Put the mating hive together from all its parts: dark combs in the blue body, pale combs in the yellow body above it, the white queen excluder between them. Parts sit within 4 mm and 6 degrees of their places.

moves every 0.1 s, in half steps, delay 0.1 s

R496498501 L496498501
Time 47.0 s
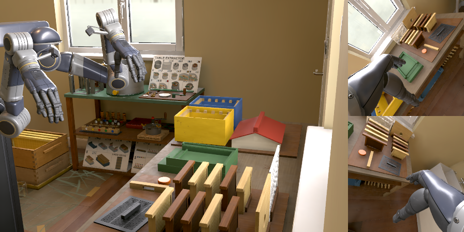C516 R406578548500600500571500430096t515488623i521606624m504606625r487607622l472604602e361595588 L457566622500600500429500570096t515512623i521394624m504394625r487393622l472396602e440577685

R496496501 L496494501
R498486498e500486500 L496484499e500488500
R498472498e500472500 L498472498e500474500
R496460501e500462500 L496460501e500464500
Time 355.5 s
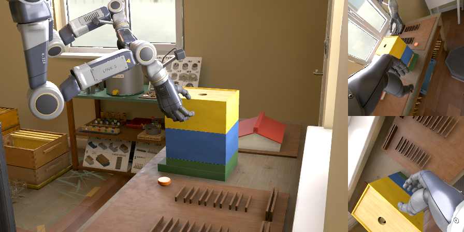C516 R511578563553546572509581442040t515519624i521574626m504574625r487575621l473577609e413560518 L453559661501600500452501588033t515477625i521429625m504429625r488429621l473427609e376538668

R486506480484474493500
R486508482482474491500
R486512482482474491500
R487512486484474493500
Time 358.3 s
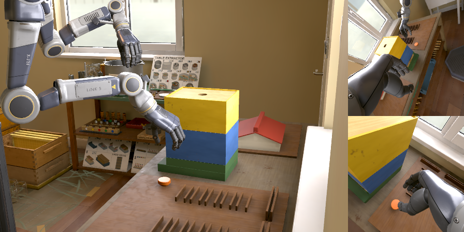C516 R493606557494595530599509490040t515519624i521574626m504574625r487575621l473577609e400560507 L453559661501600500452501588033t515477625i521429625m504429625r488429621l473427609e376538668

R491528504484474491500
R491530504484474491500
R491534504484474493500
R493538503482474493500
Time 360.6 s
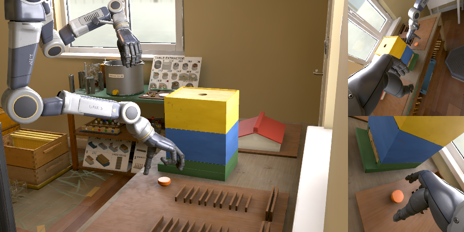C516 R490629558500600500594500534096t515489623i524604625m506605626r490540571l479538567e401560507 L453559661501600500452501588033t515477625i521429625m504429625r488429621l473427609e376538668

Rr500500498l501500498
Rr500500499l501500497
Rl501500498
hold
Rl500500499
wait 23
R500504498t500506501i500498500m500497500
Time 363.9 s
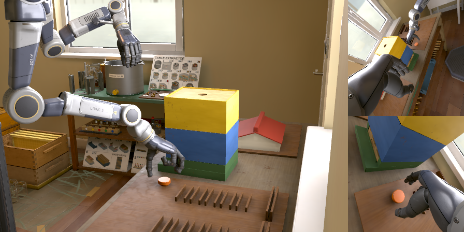C516 R490632558500600500594500534076t515503624i523593626m506595625r490540567l479539560e402560508 L453559661501600500452501588033t515477625i521429625m504429625r488429621l473427609e376538668

R500522498i500496500m500493500
R500518498t501513500i500495500m500496500r500501499l500501499
R500516498t500504500i500497500m500497500l500501500
R498514498t500508500i500495500m500496500
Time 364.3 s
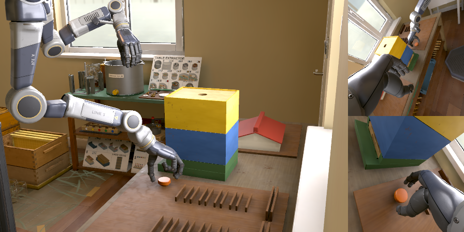C516 R491637558500600500594500534057t515514624i523586625m506586625r490540566l479539559e404560510 L453559661501600500452501588033t515477625i521429625m504429625r488429621l473427609e376538668

R498508498t501515498i500490500m500490499r500500497l500500498
R498504498t500501500i500498500m500499500r500499500l500499500
Rt500494500m500501500r500500501
hold
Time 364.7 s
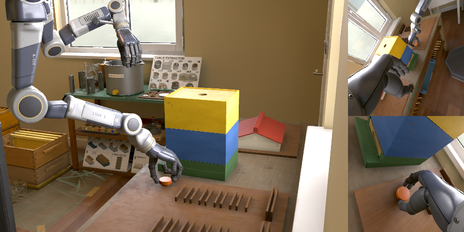C516 R491639558500600500594500534049t515517624i523581625m506581625r490540565l478539559e404560510 L453559661501600500452501588033t515477625i521429625m504429625r488429621l473427609e376538668

hold
R500500498
hold
R500500498
R500500498
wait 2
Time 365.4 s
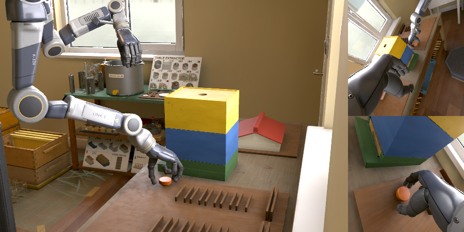C516 R491639558500600500594500534056t515512624i523582625m506582625r490540566l478539559e404560510 L453559661501600500452501588033t515477625i521429625m504429625r488429621l473427609e376538668

Rt500506500i500495500m500495500
hold
Ri500495500
Rt500504500i500495500m500496500
Rt500503500i500495500m500496500
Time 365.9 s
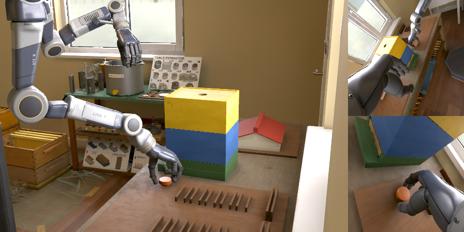C516 R491639558500600500594500534044t515518624i523576625m506577625r490540566l478539559e404560510 L453559661501600500452501588033t515477625i521429625m504429625r488429621l473427609e376538668

Rt500503500i500495500m500496500
Rt500503500i500495500m500496500
Rt500503500i501500500m500496500
Rt500499500i500501500m500496500
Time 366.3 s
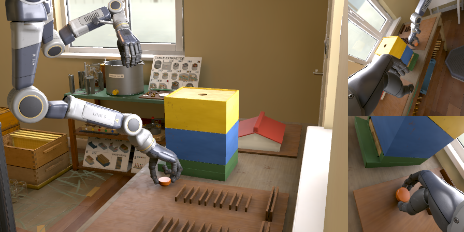C516 R491639558500600500594500534038t515519624i524573626m506572625r490540566l478539559e404560510 L453559661501600500452501588033t515477625i521429625m504429625r488429621l473427609e376538668

Rm500499500
Rt500504500i500496500
Rt501509499i500495499m500499499r500500497l501501498
Rt500506500i500497500m500499500
Rt500505499i499497499l501500497
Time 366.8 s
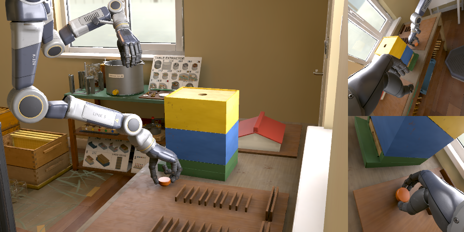C516 R491639558500600500594500534037t515520624i524572625m506572625r490541565l479539558e404560510 L453559661501600500452501588033t515477625i521429625m504429625r488429621l473427609e376538668

Rt500506499i499496499m500498499r500500497l500500498
Rm500497499l500500498
Rt501507499i500495499m500496499r500500497l500500498
Rr500500497l500501498
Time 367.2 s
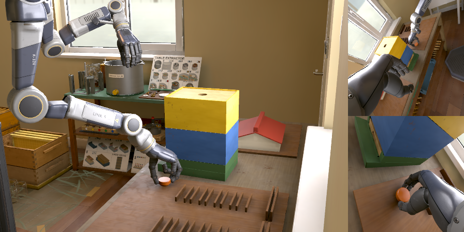C516 R491639558500600500594500534036t515520624i524572625m506571625r490540561l479539555e404560510 L453559661501600500452501588033t515477625i521429625m504429625r488429621l473427609e376538668

hold
Rr499501498l500501498
Rt501508499
Rr500501499l500501499
Rr500501499l500501499
R500490498
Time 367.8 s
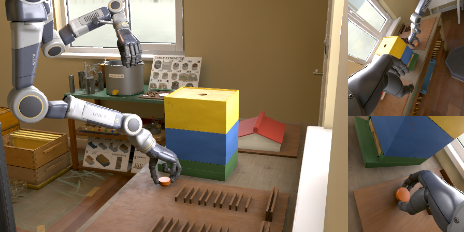C516 R491639558500600500594500534036t515520624i524571625m506571625r490541558l478541553e404560510 L453559661501600500452501588033t515477625i521429625m504429625r488429621l473427609e376538668

R500474498t501509498r500501498
R497456496l500500499
R497438496i499495499r500501499
R498426498t501509499m500496499
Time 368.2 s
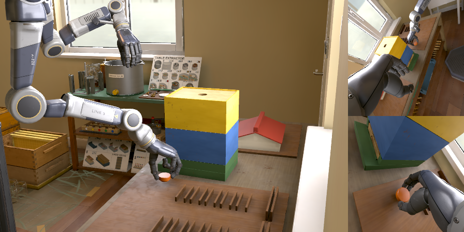C516 R491633558500600500594500534036t515521624i524572625m506571625r490542557l478541552e403560509 L453559661500600500452501588033t515477625i521429625m504429625r488429621l473427609e376538668

R500426500i499494499
R500426502t501510499
R500426502
R502426500
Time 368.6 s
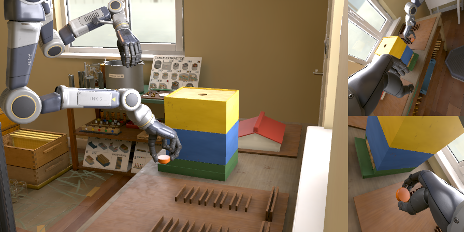C516 R491617558500600500594500534036t515521624i524571625m506571625r490543556l478541551e401560507 L453559661501600500452501588033t515477625i521429625m504429625r488429621l473427609e376538668

R504426499
R504424499
R506422501
R507422503
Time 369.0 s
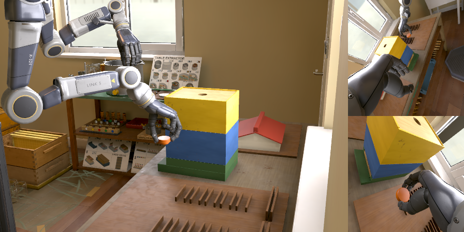C516 R492601559500600500594500534036t515521625i524571625m506571625r490543556l478541551e402560508 L453559661501600500452501588033t515477625i521429625m504429625r488429621l473427609e376538669

R507422503
R507424505
R512428512
R518430519e544498550
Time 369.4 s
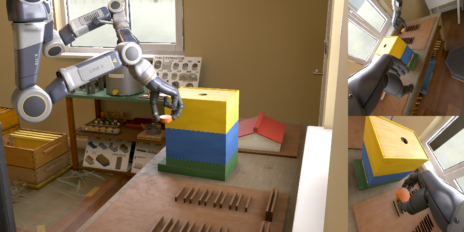C516 R494582560500600500594500534036t515521625i524571625m506571625r490543556l478541551e409560515 L453559661501600500452501588033t515477625i521429625m504429625r488429621l473427609e376538668

R523430522
R528440529
R538458537
R546474546
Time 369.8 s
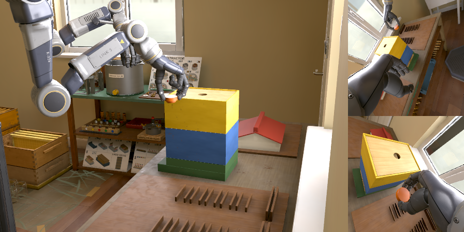C516 R500568566500600500594500534036t515521624i524571625m506571625r490543556l478541551e420558527 L453559661501600500452501588033t515477625i521429625m504429625r488429621l473427609e376538668

R548486550
R549494554
R551498553
R549500552
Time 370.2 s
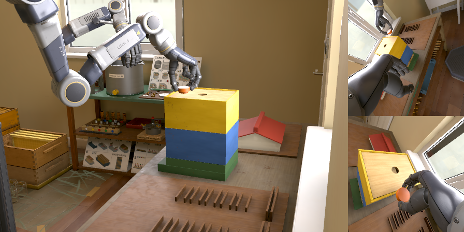C516 R510566577500600499594501534036t515521625i524571625m506571625r490543556l478541551e428555535 L453559661501600500452501588033t515477625i521429625m504429625r488429621l473427609e376538668

R545500552
R540504549
R537514544
R528520531
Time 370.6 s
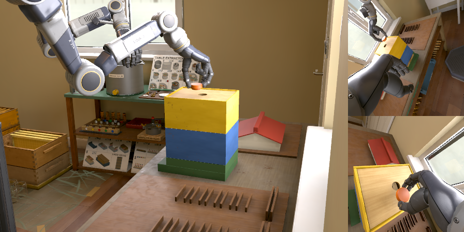C516 R520566589500600499594501534036t515521625i524571625m506571625r490543556l478541551e436549543 L453559661501600500452501588033t515477625i521429625m504429625r488429621l473427609e376538668

R518520521
R508514511
hold
hold
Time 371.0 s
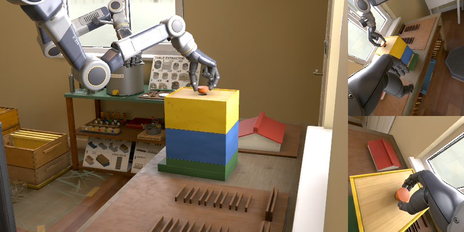C516 R526570595500600500594500534036t515521625i524571625m506571625r490543556l478541551e439546546 L453559661501600500452501588033t515477625i521429625m504429625r488429621l473427609e376538668

hold
hold
R498500498
R498504498
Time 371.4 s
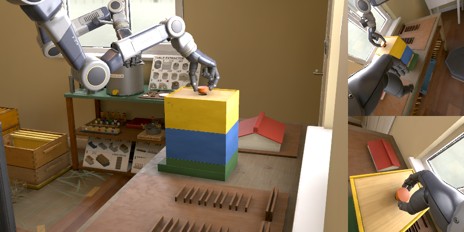C516 R525570595500600500594500534036t515521625i524571625m506571625r490543556l478541551e439547546 L453559661501600500452501588033t515477625i521429625m504429625r488429621l473427609e376538668

R495508497
R495508497
R498508498
R500508498
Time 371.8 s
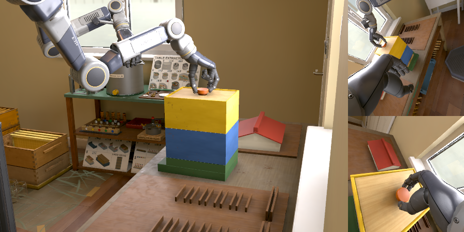C516 R525572595500600500594500534036t515521624i524571625m506571625r490543556l478541551e439547545 L453559661501600500452501588033t515477625i521429625m504429625r488429621l473427609e376538668

R500506498
R497504496
hold
hold
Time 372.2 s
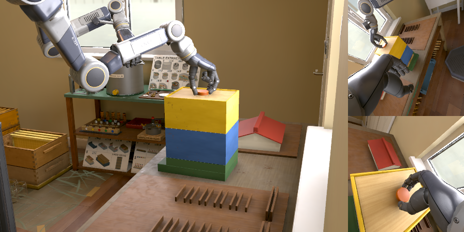C516 R525574595500600500594500534036t515521625i524571625m506571625r490543556l478541551e438547545 L453559661501600500452501588033t515477625i521429625m504429625r488429621l473427609e376538668

Rt501508498i499496499m500497499
Rt500503500i500499500m500499500
Rt500499500i500501500m500501500
Rt500498500i500502500m500502500
Rt500497500i500503500m500504500
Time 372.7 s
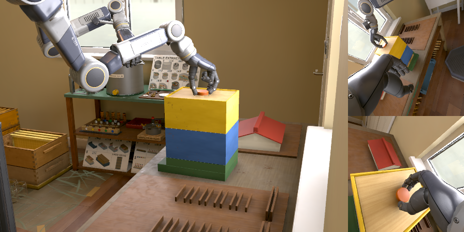C516 R525574595500600500594500534037t515520625i524572625m506572625r490543556l478541551e438547545 L453559661501600500452501588033t515477625i521429625m504429625r488429621l473427609e376538668

Rt500496500i500504500m500504500
Rt500493500i500507500m500508500r500499502l500499501
Rr500498507l501498505
Rr500498506l501499504
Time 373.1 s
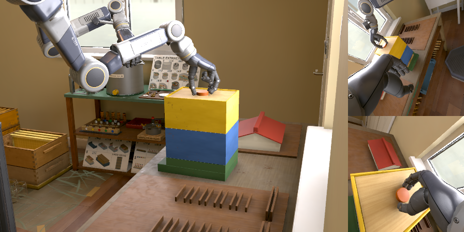C516 R525574595500600500594500534049t515514625i524578625m506578625r490542557l478541552e438547545 L453559661501600500452501588033t515477625i521429625m504429625r488429621l473427609e376538668

Rt500499500r500499503
Rr500500502l500500502
R500498498r500500502
R500494498
R499486496r500500502l500500502
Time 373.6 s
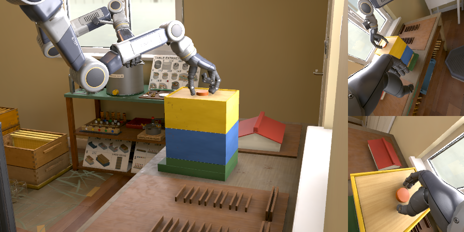C516 R525574595500600500594500534054t515512625i524581625m506581625r490541563l478540557e439547545 L453559661501600500452501588033t515477625i521429625m504429625r488429621l473427609e376538668

R497478496r500500502
R498472498
R500472498l501500502
R500482498
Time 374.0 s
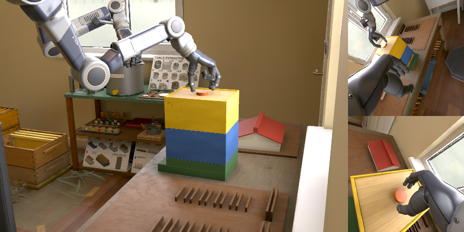C516 R525570595500600500594500534054t515512625i524581625m506581625r490541566l478540558e439547546 L453559661501600500452501588033t515477625i521429625m504429625r488429621l473427609e376538668

hold
hold
R493490493500498500500 L502502502500494500500
R488478488502496500500 L507504505500486500500
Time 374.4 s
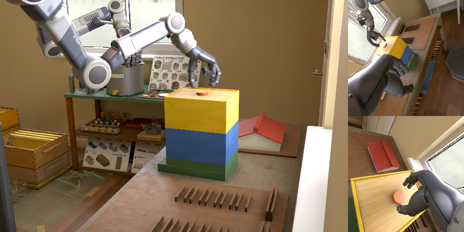C516 R525568595500600500594500534054t515512625i524581625m506581625r490541566l479539560e440546546 L453559661501600500452501588033t515477625i521429625m504429625r488429621l473427609e376538668

R480468481502496498500 L510506510500478500500
R474464472502494498500 L513508514500472500500
R473472467503490495500 L515508513502470500500
R474482458503490495500 L515508513502470500500
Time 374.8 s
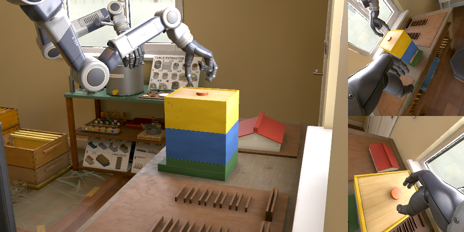C516 R522561592502600501593498537054t515512625i524581625m506581625r490541566l479539560e438548545 L456561664500600499439501580033t515477625i521429625m504429625r488429621l473427609e375540667

R476490452505488493500 L517508513500470500500
R478496449505486493500 L517508513500470500500
R479500447505486493500 L519510515500470500500
R479502447505486495500 L519510515502470498500
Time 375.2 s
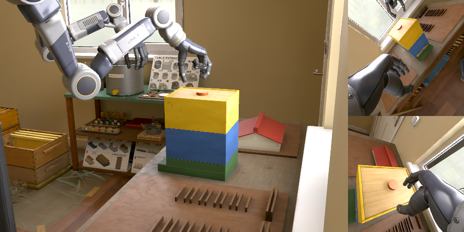C516 R516559581507600505588491547054t515512625i524581625m506581625r490541566l479539560e432554535 L460563668500600499421500561033t515477625i521429625m504429625r488429621l473427609e375542663

R480502449505486495500 L517510515502470498500e499506494
R478502449503486493500 L516508517500470500500
R479502447503488493500 L516508517500470500500
R481502447505488495500 L517510513502472500500
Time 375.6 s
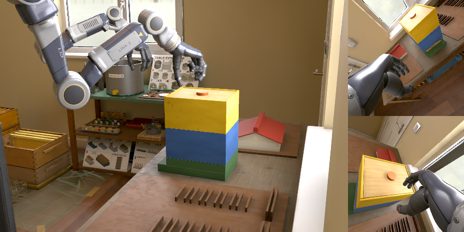C516 R512560570512599509582485556054t515512625i524581625m506581625r490541566l479539560e426558528 L464566673500600499409500541033t515477625i521429625m504429625r488429621l473427609e375544662

R479500447505488495500 L517510513502472500500
R479500447503488495500 L517508513500470500500
R480500449503486495500 L517508513500470500500
R480502449505486493500 L515508513502470500500
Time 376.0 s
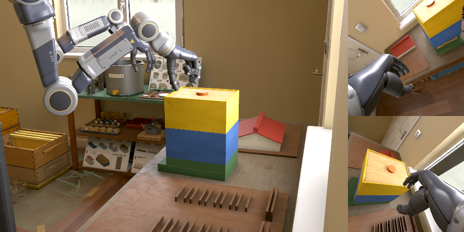C516 R508560559515598513576480562054t515512625i524581625m506581625r490541566l479539560e420559522 L468568676500600499402500520033t515477625i521429625m504429625r488429621l473427609e377546660

R479504447507486493500 L515508515502470500500
R481504447507486495500 L515508515502470500500
R484504448506486497500 L517510515500470500500
R484506448506486497500 L517510515500470500500
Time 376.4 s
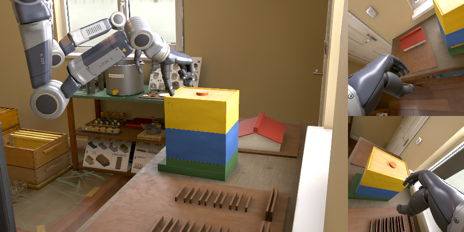C516 R504560550518597519568474568054t515512625i524581625m506581625r490541566l479539560e416560519 L472570679500600500400500500033t515477625i521429625m504429625r488429621l473427609e378547658

R485510446506486497500 L517510515502470500500
R487510445507486495500 L515510515502470500500e510500498
R488510449507486495500 L515510513500470498500
R488512451505486495500 L515510513500472500500
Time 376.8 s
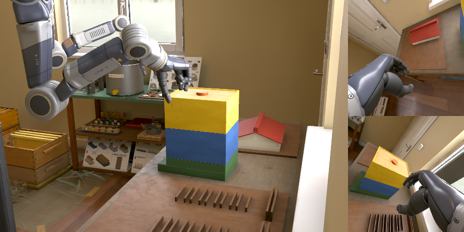C516 R502562539519595525559469574054t515512625i524581625m506581625r490541566l479539560e414560518 L476573683500600500403500476033t515477625i521429625m504429625r488429621l473427609e381548657

R489512453506488497500 L515508513502474500500
R492510459506490497500 L512506512502476500500
R494508469504492497500 L510504508500482500500
R494504479502494500500 L507502505500488500500
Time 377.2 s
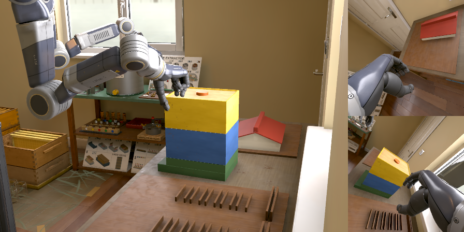C516 R500565529520593531551463578054t515512625i524581625m506581625r490541566l479539560e417560518 L480575686500600500410500457033t515477625i521429625m504429625r488429621l473427609e384548656

R496502489500496500500
hold
hold
hold
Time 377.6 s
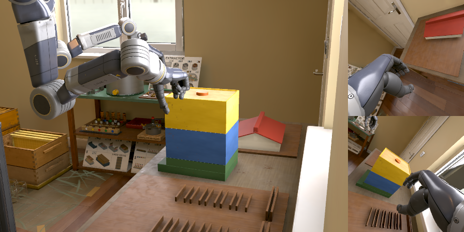C516 R499565526519593532548462579054t515512625i524581625m506581625r490541566l479539560e418560518 L481575687500600500412500452033t515477625i521429625m504429625r488429621l473427609e385548657

hold
hold
R498500500
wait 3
B500502498
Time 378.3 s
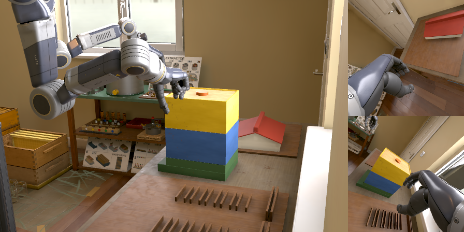C516 R499565527519593532548463579054t515512625i524581625m506581625r490541566l479539560e418560518 L481575687500600500412500452033t515477625i521429625m504429625r488429621l473427609e385548656

B501508491
B503516481
B505524471
B507532462
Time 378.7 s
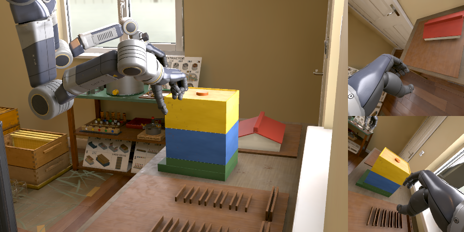C516 R497566525521593532552462577054t515512625i524581625m506581625r490541566l479539560e416560522 L485575687500600500410500456033t515477625i521429625m504429625r488429621l473427609e390548662

B509539454
B511545447
B512550440
B513555435
